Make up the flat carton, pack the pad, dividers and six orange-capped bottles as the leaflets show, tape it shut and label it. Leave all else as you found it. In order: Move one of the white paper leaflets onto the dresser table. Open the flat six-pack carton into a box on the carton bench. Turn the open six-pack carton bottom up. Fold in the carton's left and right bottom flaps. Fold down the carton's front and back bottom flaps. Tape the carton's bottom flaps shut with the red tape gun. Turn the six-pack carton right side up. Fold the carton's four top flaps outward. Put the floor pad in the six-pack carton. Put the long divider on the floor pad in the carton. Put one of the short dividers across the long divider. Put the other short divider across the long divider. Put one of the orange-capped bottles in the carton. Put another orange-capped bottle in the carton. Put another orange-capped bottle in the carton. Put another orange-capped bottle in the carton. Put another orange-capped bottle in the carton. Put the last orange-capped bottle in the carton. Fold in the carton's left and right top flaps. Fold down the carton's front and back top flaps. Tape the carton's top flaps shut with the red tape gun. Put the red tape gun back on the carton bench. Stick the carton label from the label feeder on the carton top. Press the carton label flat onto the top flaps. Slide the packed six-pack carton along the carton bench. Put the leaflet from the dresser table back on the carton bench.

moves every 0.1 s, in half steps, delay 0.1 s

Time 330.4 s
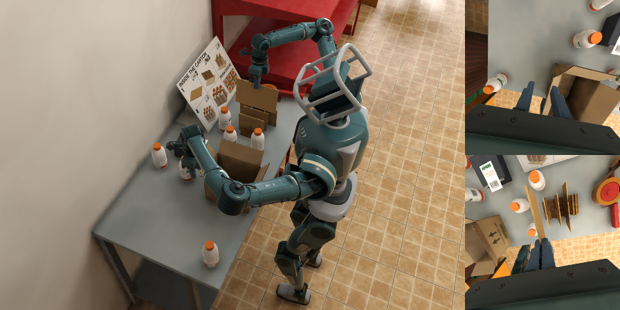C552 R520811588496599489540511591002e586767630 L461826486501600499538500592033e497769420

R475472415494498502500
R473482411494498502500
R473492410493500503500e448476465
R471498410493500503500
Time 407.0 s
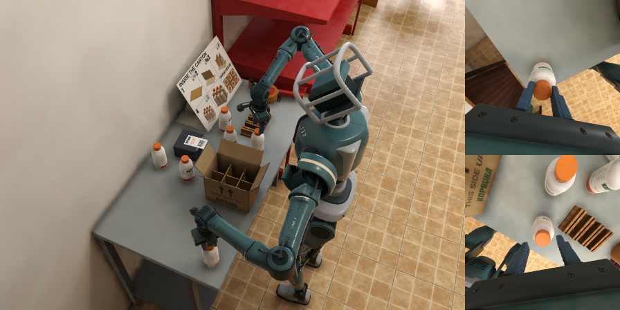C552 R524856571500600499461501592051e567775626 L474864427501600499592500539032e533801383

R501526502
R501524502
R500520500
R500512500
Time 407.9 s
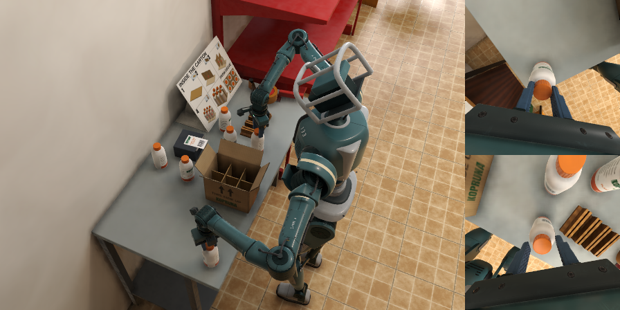C552 R524862571500600499461501592050e566778626 L474864427501600499592500538032e533801383

L499460498
L500440500
L501428502
L502418506500502500500
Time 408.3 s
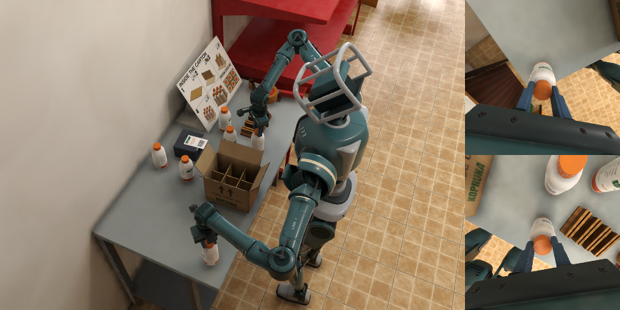C552 R524862571500600499461501592034e566779626 L474857427501600499592499538032e533801382

L502412510500504500500
L502410521500506500500
L504410531498508501500
L508414540498512501500
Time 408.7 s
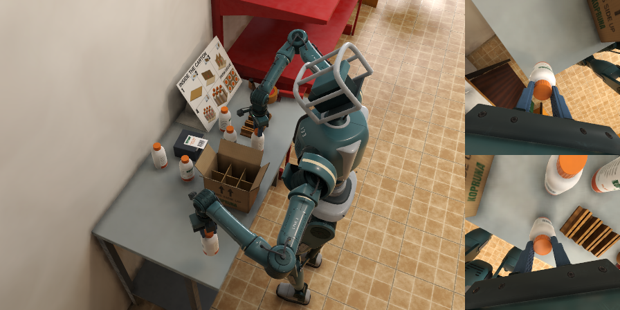C552 R524862571500600499461501592033e566779626 L475836430501600499594499535032e529797384

L512422549500516500500
L513430557502518499500
L513436562500518500500
L516436565500518500500
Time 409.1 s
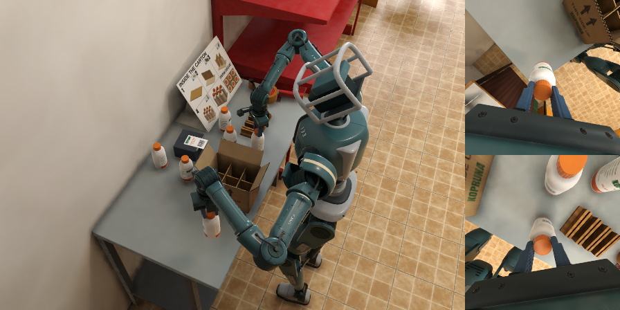C552 R524862571500600499461501592033e566779626 L477822439501600499597499526032e523792387

L520436568500520500500e463450531
Re497492497 L519444570501522502500
L516452574500524500500
L517464577502526499500
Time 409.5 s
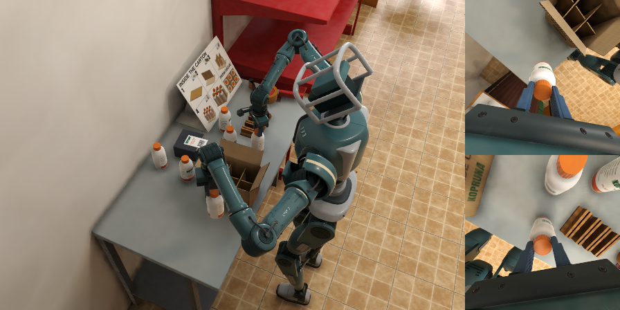C552 R524862571500600499461501592033e566778626 L480809453500600499599500511032e515782394

L520474583502526499500
L521480587500528500500
L522488588500528500500
L521494591500528500500e468462563
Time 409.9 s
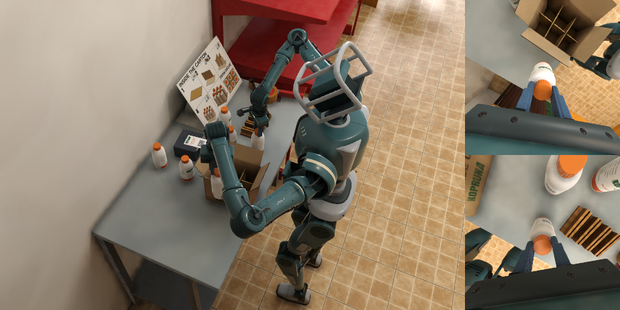C552 R524862571500600499461501592033e565778626 L485803473501600499599499489032e504770407

L518500590500528500500
L518510584500528500500
L519526577503526501500
L519554559502518499500e475498543
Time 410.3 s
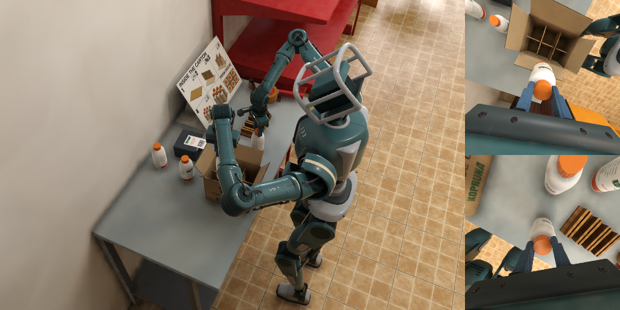C552 R524862571500600499461501592033e566778626 L489805492500600499595499469032e498765421

L513572542500510500500
L508580525500506500500
L505578513
L504562505
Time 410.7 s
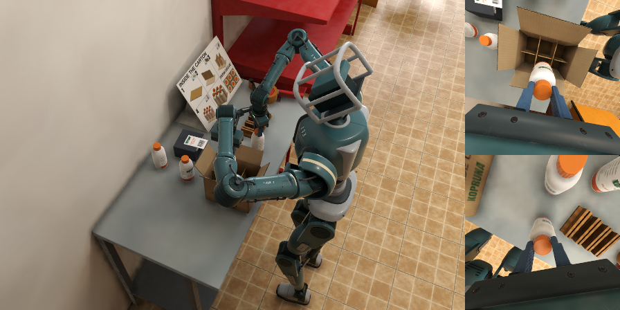C552 R524862571500600499461501592033e565778626 L491820500500600499592500462032e494769426

L503544501
L502522499
hold
hold
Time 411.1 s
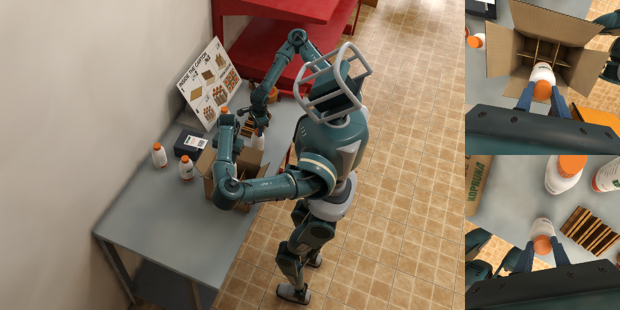C552 R524862571500600499461501592033e565778626 L492828500500600499592499462032e493771426

hold
L499500498
L498504496
L498508496
L498508496
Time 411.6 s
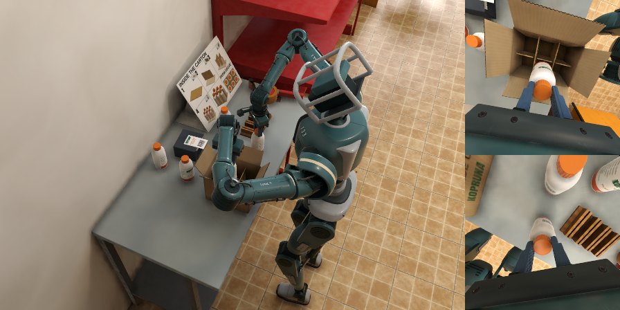C552 R524862571500600499461501592033e565778626 L491829500500600499592499462032e493772425

L499510498
L500510500
L502510499
L502508499
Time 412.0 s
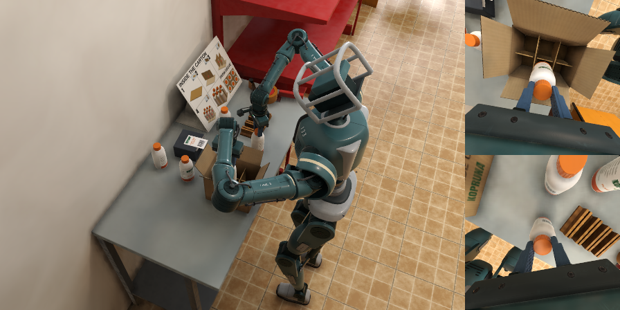C552 R524862571500600499461501592033e565778626 L491831499500600499592499462032e492773425

L500508500
L500510500e500498500
L500510500
L500510500
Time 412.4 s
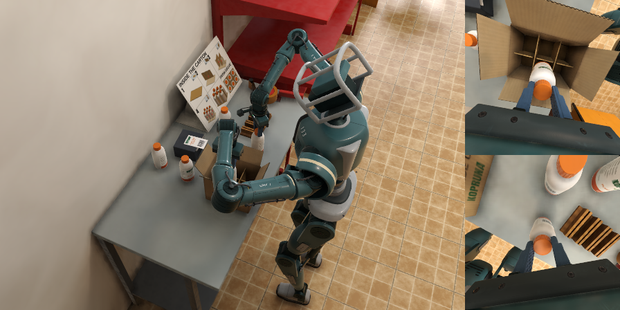C552 R524862571500600499461501592033e565778626 L491834499500600499592499462032e492773425

L500510500
L500510500
L500510500
L500510500
